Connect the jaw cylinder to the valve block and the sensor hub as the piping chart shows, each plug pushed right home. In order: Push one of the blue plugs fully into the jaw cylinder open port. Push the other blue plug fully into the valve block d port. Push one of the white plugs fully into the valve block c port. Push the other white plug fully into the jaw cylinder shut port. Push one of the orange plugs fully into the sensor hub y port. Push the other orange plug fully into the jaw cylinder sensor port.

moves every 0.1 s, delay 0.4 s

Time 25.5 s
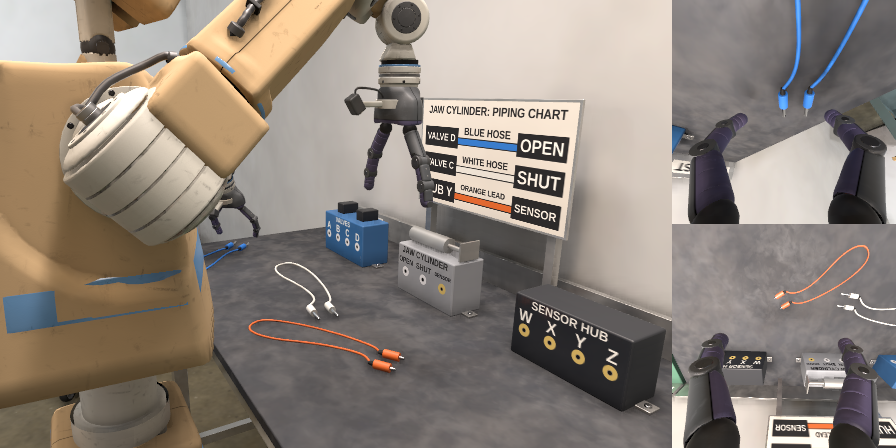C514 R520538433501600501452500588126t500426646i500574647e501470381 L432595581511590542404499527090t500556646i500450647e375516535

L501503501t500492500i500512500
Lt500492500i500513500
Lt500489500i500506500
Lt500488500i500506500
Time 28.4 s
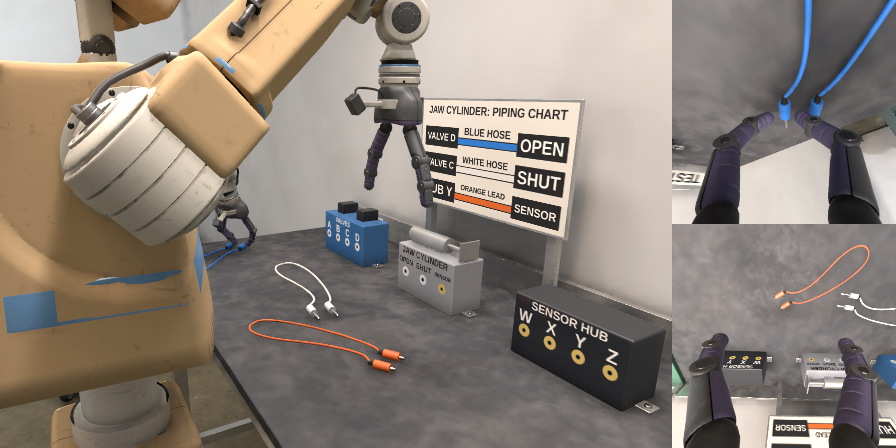C514 R520538433501600501452500588126t500426646i500574647e501470381 L433603584511590542404499527023t500520646i500481647e378518536

L499500498
L499499498
hold
L499499498
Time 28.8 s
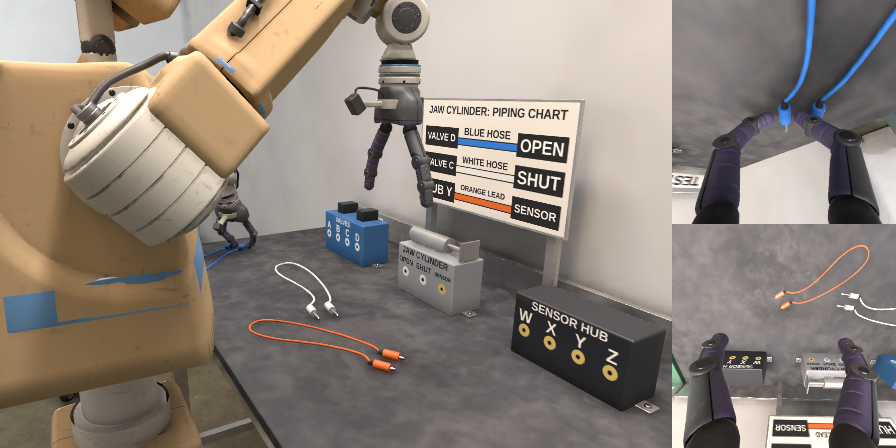C514 R520538433501600501452500588126t500426646i500574647e501470381 L433605584512590542404500527023t500520646i500481647e379518536

hold
L499499499
L500499499
L500499499
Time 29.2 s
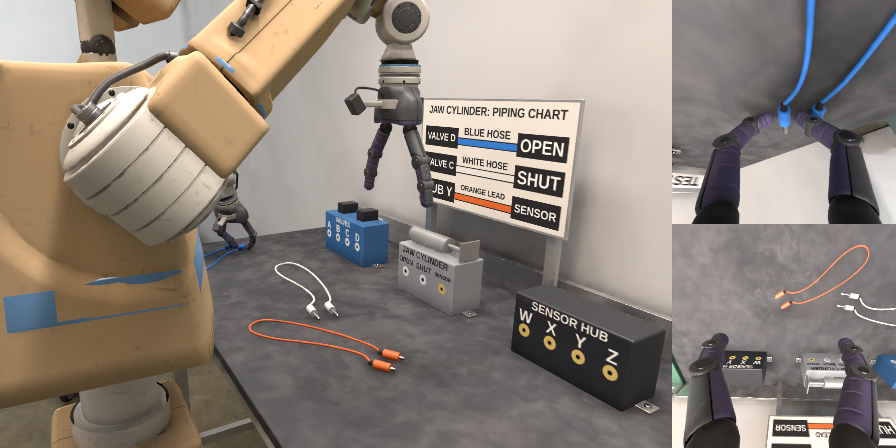C514 R520538433501600501452500588126t500426646i500574647e501470381 L433605584512590543404500527023t500520646i500481647e378518536

L500498499
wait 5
Lt500496500i500504500
Lt500495500i500505500
Lt500495500i500505500
Lt500495500i500506500
Lt500495500i500506500
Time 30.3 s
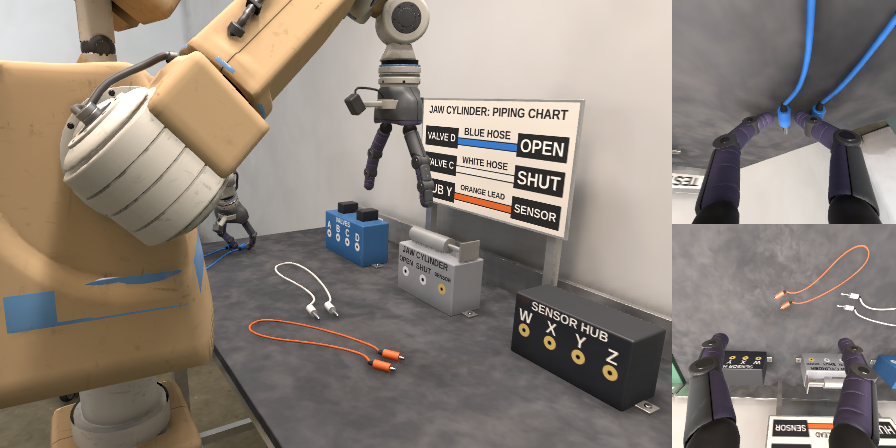C514 R520538433501600501452500588126t500426646i500574647e501470381 L433605584512590543404500527023t500520646i500481647e378519536

Lt500499500i500503500
Lt500492496i500512494
Lt500483491i500525486
Lt500475486i500535477
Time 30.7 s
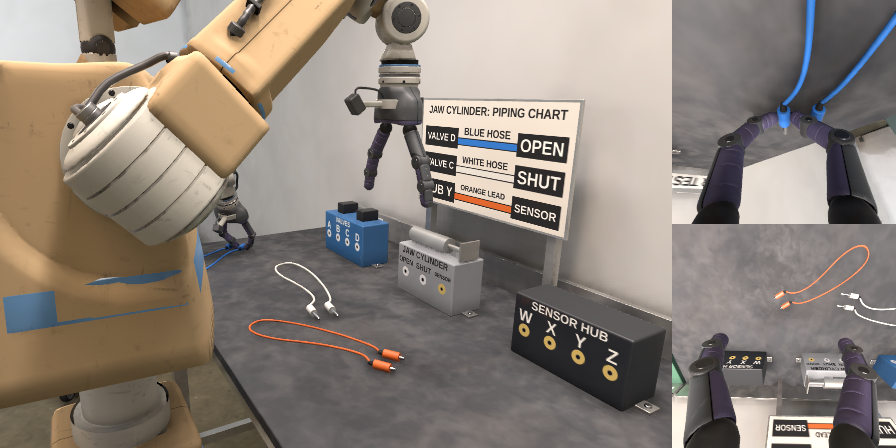C514 R520538433501600501452500588126t500426646i500574647e501470381 L433605584512590543404500527012t500515646i500486647e378519536

Lt500480490i500529484
Lt500487494i500520491
Lt500490496i500515494
Li500515493
